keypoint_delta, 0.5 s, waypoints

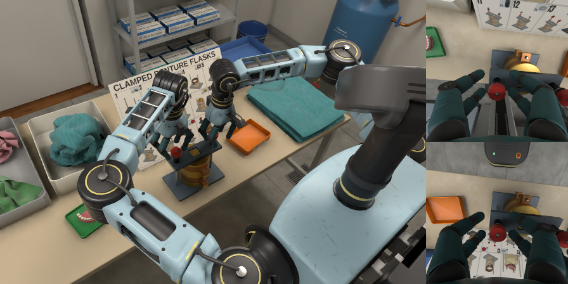R 62 715 676, 0 100 0, -73 0 -68, 40, tips 19 -28 131, 19 28 131, -19 28 131, -19 -28 131. L -70 717 624, 0 100 0, 76 0 65, 40, tips 19 28 131, 19 -28 131, -19 -28 131, -19 28 131. Base. Camera 900, 5 74 67, 100 -7 0

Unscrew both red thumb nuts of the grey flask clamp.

R494500497516500485486500515i500499501m500500500r500500500 L505500503507499483495500520t500500500i500500500m500499500r500500500 B500500500
